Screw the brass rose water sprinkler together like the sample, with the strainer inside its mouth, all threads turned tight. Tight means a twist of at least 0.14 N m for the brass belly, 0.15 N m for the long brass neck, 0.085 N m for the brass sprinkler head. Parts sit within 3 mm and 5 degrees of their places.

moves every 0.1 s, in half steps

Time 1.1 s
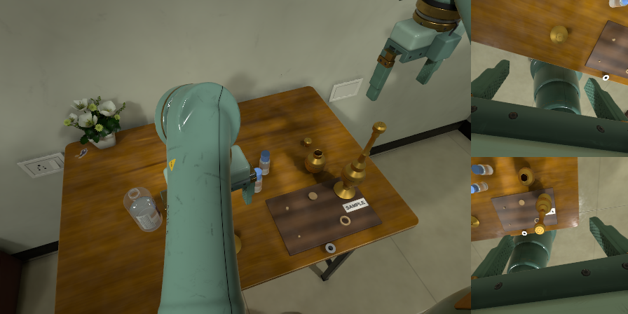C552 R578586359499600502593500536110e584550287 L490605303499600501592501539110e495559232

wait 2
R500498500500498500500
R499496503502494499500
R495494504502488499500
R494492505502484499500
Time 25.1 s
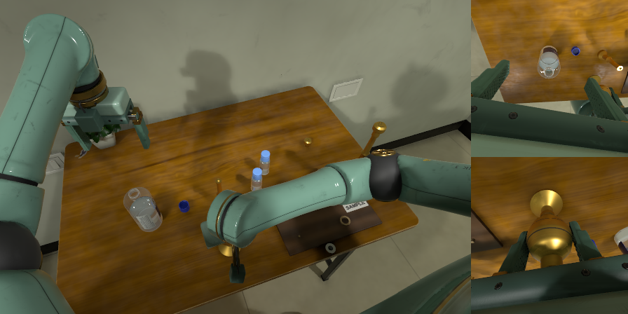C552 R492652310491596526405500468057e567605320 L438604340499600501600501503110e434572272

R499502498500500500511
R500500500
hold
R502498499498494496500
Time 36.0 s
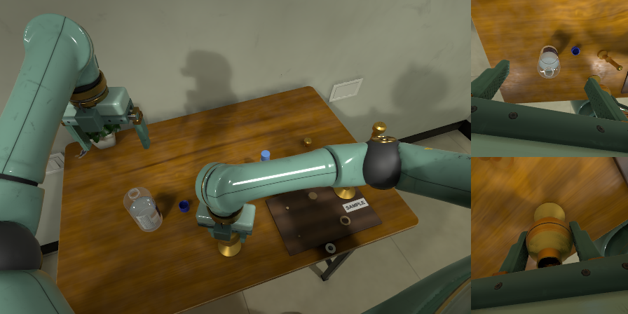C552 R496653313500600502596500473057e565599323 L439604340499600501600501503110e434572272

hold
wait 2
R502504499
R501500497500500500515
R501498497500500500511
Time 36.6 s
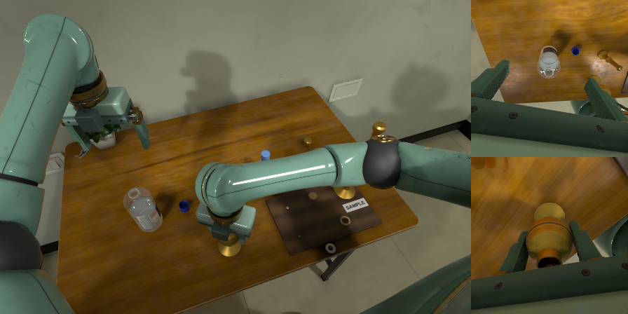C552 R496653313501600502595500469065e565599323 L438604340499600501600501503110e434572272

hold
hold
R500500500500494500500
R500500500500456500500e502508495
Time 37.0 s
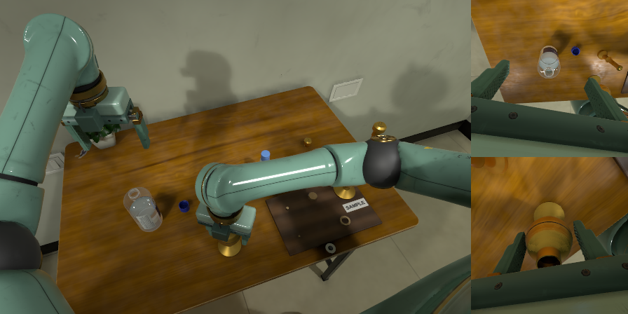C552 R496653313501600502595500470068e565599323 L438604340499600501600501503110e434572272

R502500499500416500500
R502500499500396500500
R502500499500392500500
R500500500500392500500
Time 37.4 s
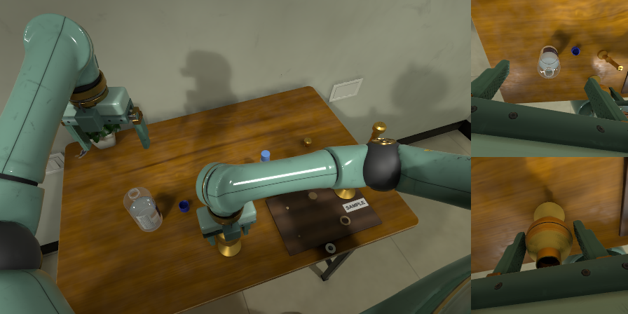C552 R495653314499600502593500538068e566600323 L438604340499600501600501503110e434572272

R500500500500390500500
R502500499500392500500
R502500499500392500500e499508494
R500498500500392500500
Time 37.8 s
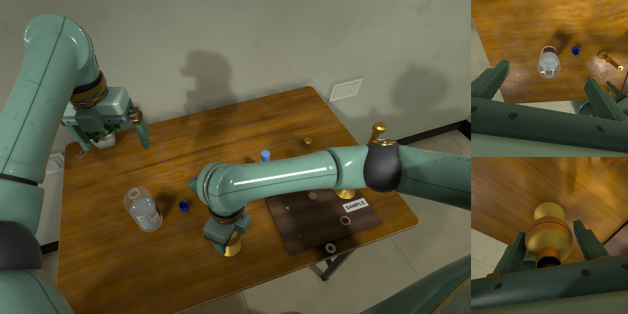C552 R493654314498600500537501593068e566601322 L438604340499600501600501503110e434572272

R500498500502392499500
R500500500502390499500
R502500499500392500500
R501500497500392500500
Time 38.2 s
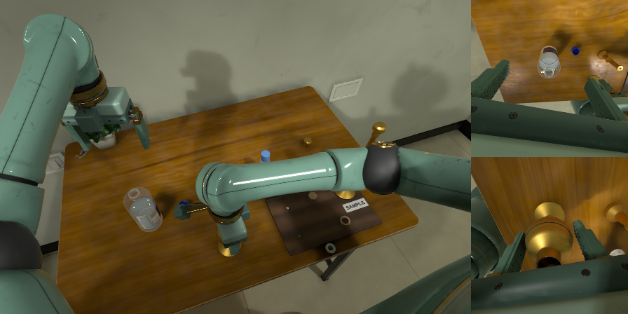C552 R491654312498600499459500591068e566601322 L438604340499600501600501503110e434572272

R499500498500392500500
R500500500500392500500
R500498500500392500500e500506496
R502498499500392500500
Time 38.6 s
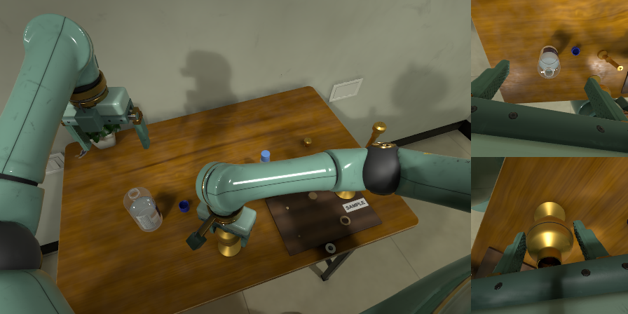C552 R491654310500600498410500544068e566602321 L438604340499600501600501503110e434572272

R501498497500390500500
R500498500500390500500
R500500500501392502500
R500500500501394502500
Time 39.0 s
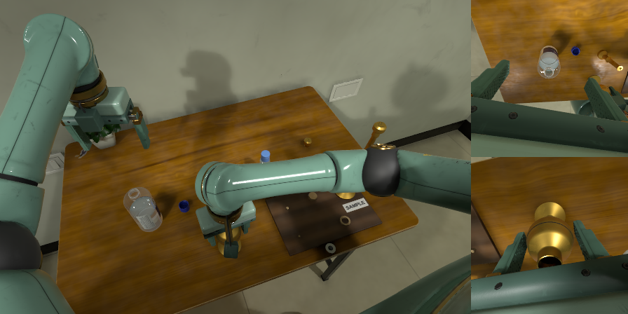C552 R493653308501600498410500457068e566602321 L438604340499600501600501503110e434572272

R499500498500392500500
R499498498500390500500
R502498499500398500500e500506496
R502498499500436500500
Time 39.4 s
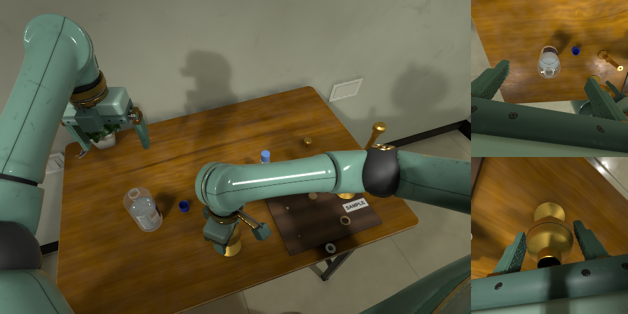C552 R495653309502600499459500409068e565602321 L438604340499600501600501503110e434572272

R499500498500476500500
hold
R500500500500500500460
R502498499500502500460
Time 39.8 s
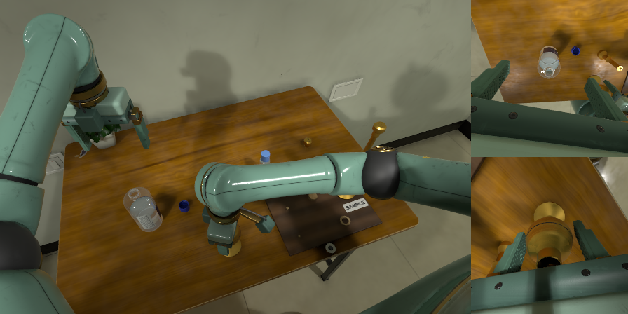C552 R496654309502600500477500403063e565603320 L438604340499600501600501503110e434572272

R502498499500502500460
R502498499500500500490
R500498500500500500490
R500502500500500500490
R500506500500508500500
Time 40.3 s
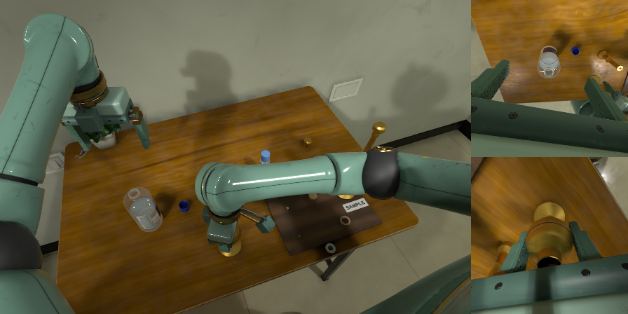C552 R496654309502600500476500403056e565603320 L438604340499600501600501503110e434572272

R501508497500544500500
R501508497500584500500
R502508499500604500500
R502508499500610500500
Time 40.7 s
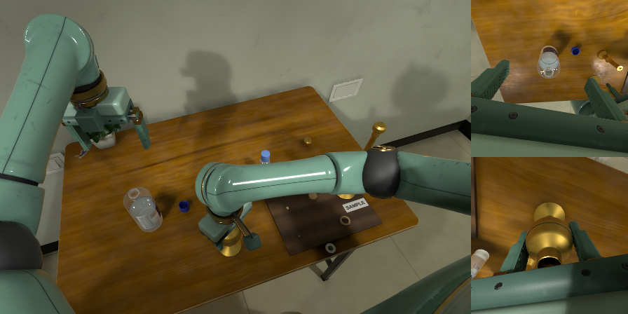C552 R494654308502600499426500433056e565602321 L439604340499600501600501503110e434572272

R502508499500610500500
R502508499500612500500e502508495
R501508497500612500500
R499508498500610500500
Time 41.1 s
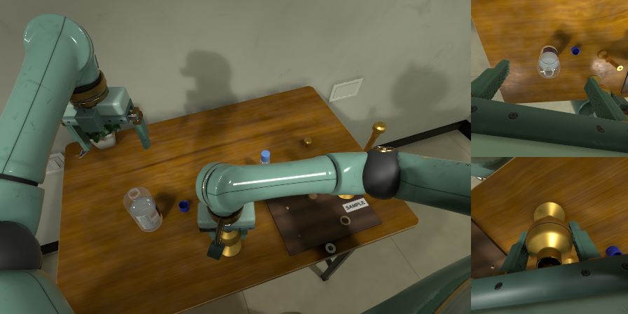C552 R492654309500600498400500508056e566603320 L439604340499600501600501503110e434572272

R499508498500610500500
R499508498500608500500
R499508498500610500500
R500508500500610500500
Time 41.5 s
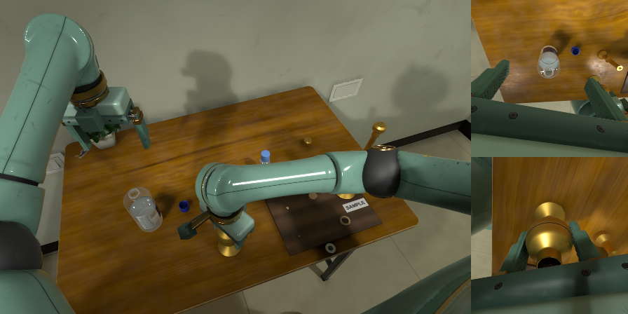C552 R491654311499600499435500576056e565602321 L439604340499600501600501503110e434572272

R500508500500610500500e502508495
R500508500500610500500
R502508499500610500500
R502508499500610500500
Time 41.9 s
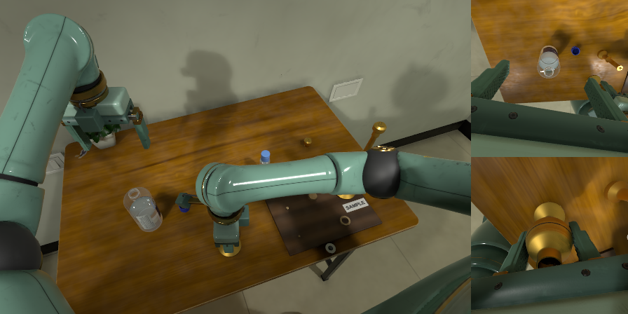C552 R492654313498600500510500600056e565602321 L439604340499600501600501503110e434572272

R502508499500612500500
R502508499500612500500
R502508499500610500500
R502508499500610500500e502508495
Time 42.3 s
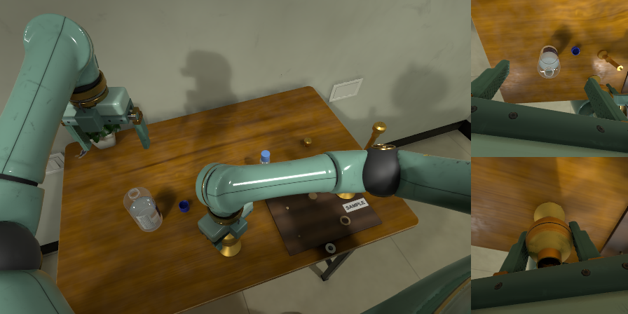C552 R494654314499600501578500562056e565602321 L438604340499600501600501503110e433572272

R502508499500610500500
R503508501500610500500
R503508501500608500500
R503508501500604500500
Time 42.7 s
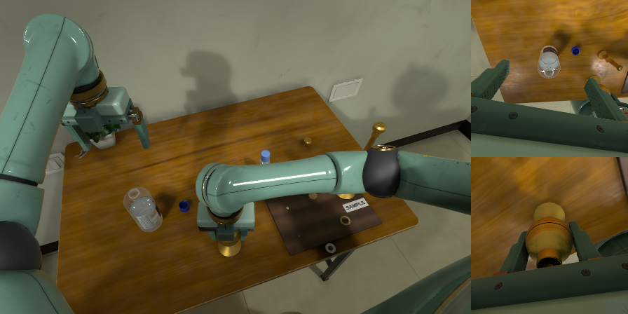C552 R496654313500600502599500488056e566602321 L438604340499600501600501503110e433572272

R503508501500566500500
R503508501500526500500
hold
hold
R503504501
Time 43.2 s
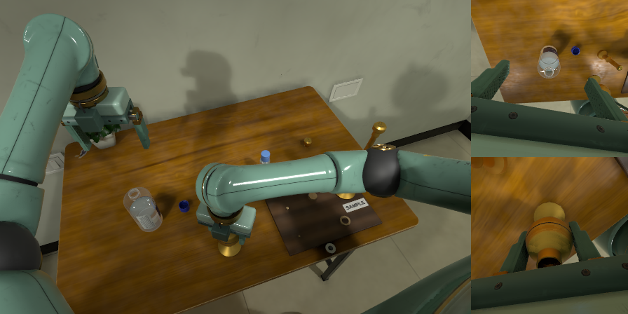C552 R496654313500600502595500469056e566602321 L438604340499600501600501503110e434572272

R503500501500500500515
R503500501500500500512
hold
hold
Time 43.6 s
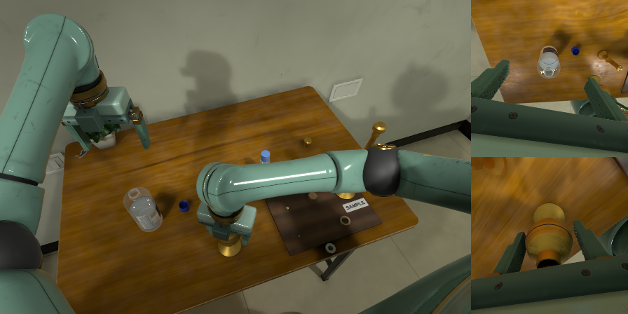C552 R497654313500600502595500469068e566602321 L438604340499600501600501503110e434572272

R499498498500494500500
R499500498500454500500
R499500498500412500500
R501500497500390500500
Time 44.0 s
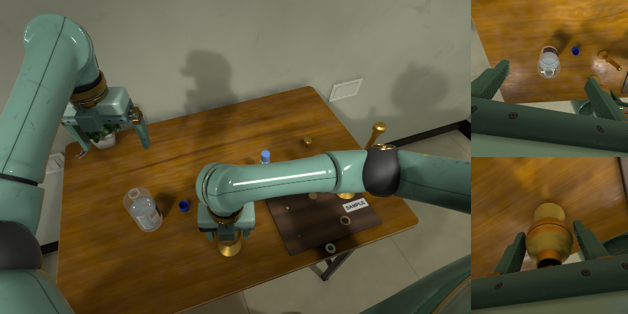C552 R496654314500600502599500511068e566602321 L438604340499600501600501503110e434572272

R502498499500388500500e499506494
R500500500500388500500
R500500500500388500500
R500500500500386500500
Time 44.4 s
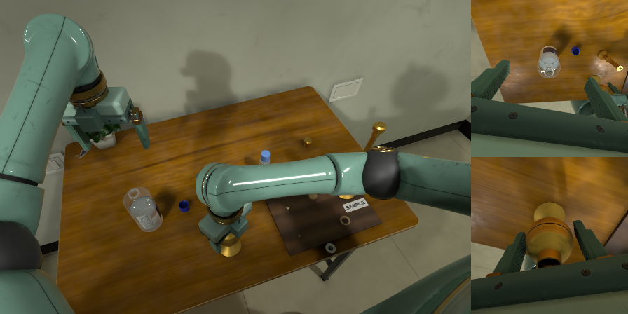C552 R493654314498600500559501580068e566603320 L438604340499600501600501503110e434572272

R500500500500386500500
R501500497501386502500
R502498499501386502500
R502498499502386499500
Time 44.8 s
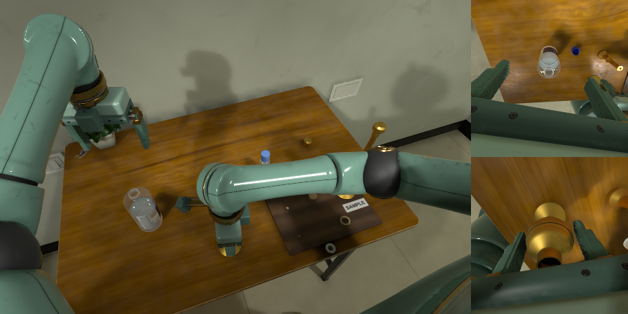C552 R491654313498600499480500598068e566603321 L438604340499600501600501503110e434572272

R500498500502386499500
R500500500500388500500e500506496
R500500500500386500500
R500500500500386500500
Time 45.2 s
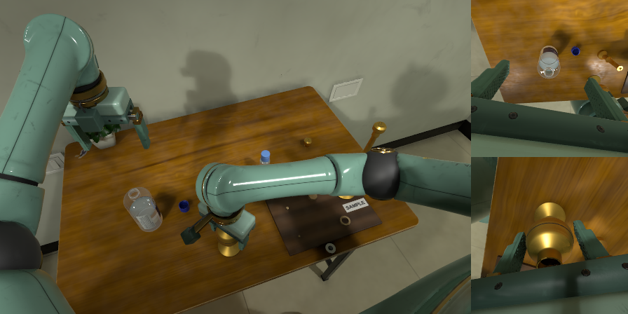C552 R491654310499600498414500551068e566603320 L438604340499600501600501503110e434572272

R500498500500386500500
R502498499500388500500
R502498499500388500500
R500500500500388500500
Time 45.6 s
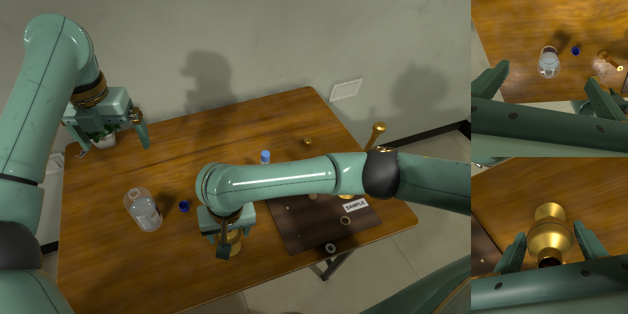C552 R493654309501600498402501481068e565603320 L438604340499600501600501503110e434572272

R499500498500386500500
R499498498501386502500
R500498500501386502500e502506495
R501500502500386500500
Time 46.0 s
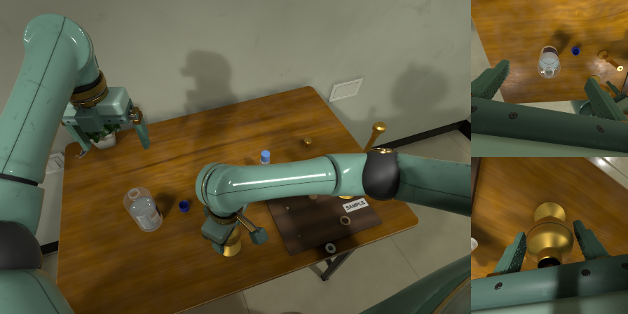C552 R495654309502600500458500409068e566603320 L438604340499600501600501503110e434572272

R502500499500396500500
R502500499500434500500
R502500499500474500500
hold
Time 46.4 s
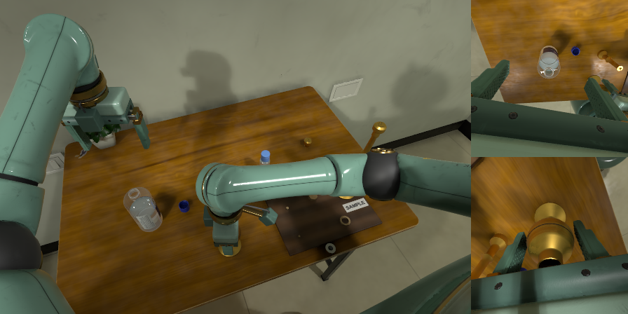C552 R496654309502600500497500400068e566603320 L438604340499600501600501503110e434572272

R499500498500500500460
R499500498500502500460
R500498500500502500460
R502498499500500500490
R502500499500500500490
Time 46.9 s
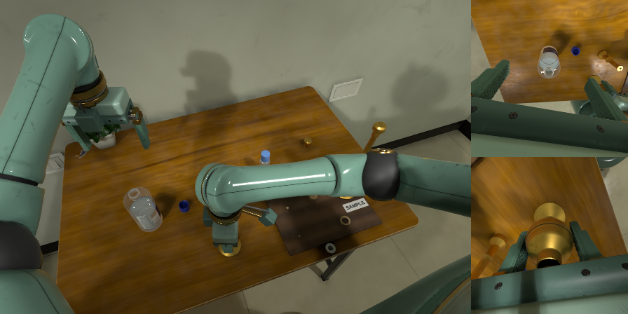C552 R496654309502600501497501400057e566603320 L438604340499600501600501503110e434572272

R499504498500500500490
R500510500500508500500
R500512500498544501500
R502512499498582501500
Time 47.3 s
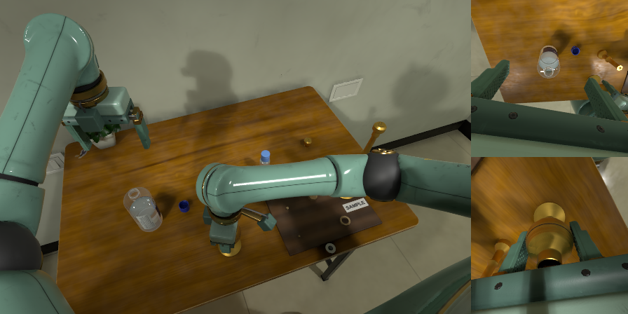C552 R495654309501600500476500403057e566603320 L439604340499600501600501503110e434572272

R502512499499602498500
R502512499499608498500
R502512499500610500500e501512493
R502512499500608500500
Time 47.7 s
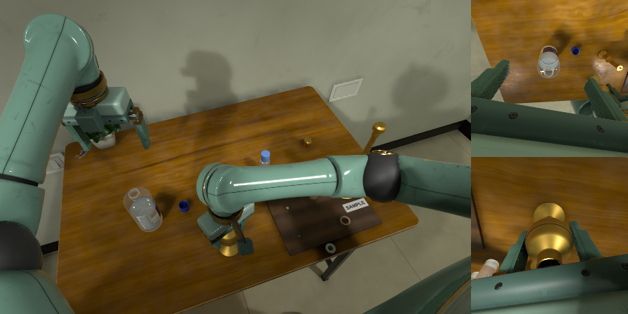C552 R494654308501600499420500439057e566604319 L439604340499600501600501503110e434572272

R502512499499608498500
R502512499499608498500
R502514499499608498500
R503514501499606498500
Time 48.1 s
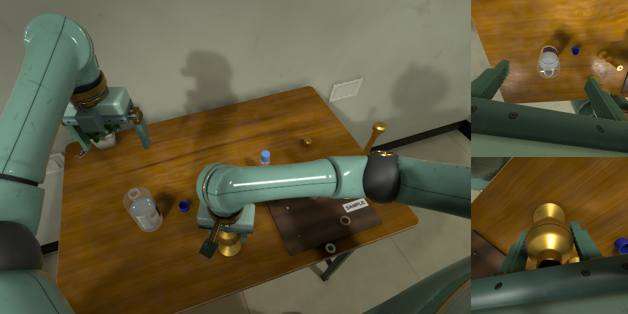C552 R491655310499600498403500522058e566604319 L439604340499600501600501503110e434572272

R503514501499608498500
R503514501500610500500e502512490
R502514499502608499500
R502514499499608498500
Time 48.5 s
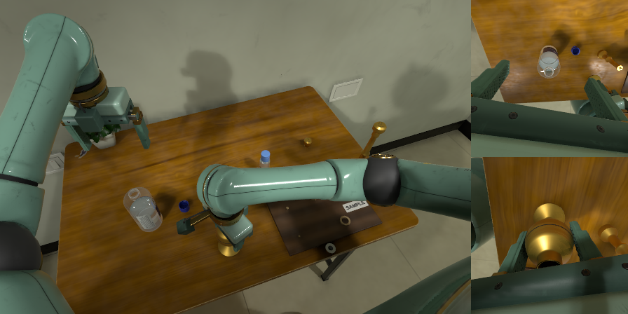C552 R491655312498600500447499585058e566605318 L439604340499600501600501503110e434572272

R502514499499608498500
R502514499499606498500
R502514499500606500500
R502514499500608500500
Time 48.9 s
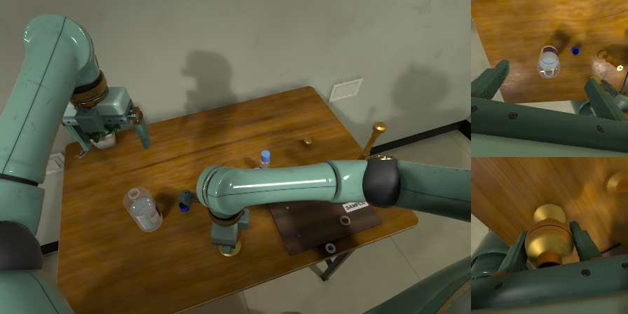C552 R492655314497600501521500598058e566606318 L439604340499600501600501503110e434572272

R502514499499610498500
R502514499497610499500
R502514499500606500500e503514488
R502514499500604500500
